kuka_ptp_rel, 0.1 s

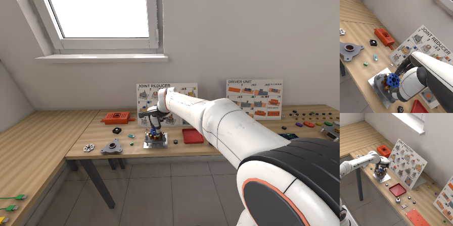R joints -18 -2 109 -5 41 -18, 586 210 99, 0 2 -100, 92 38 1, 33, tips 22 30 176, 22 104 178, 9 64 89, -14 61 79, -31 59 72. Torso joints 280. Base. Camera 30 153 586, 83 -4 -56, -5 -100 0

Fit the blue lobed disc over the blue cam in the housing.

PTP_REL {A1 -0.13, A2 0.12, A3 -0.04, A4 -0.10, A5 -0.10, A6 0.23}
GRIP(17.9)
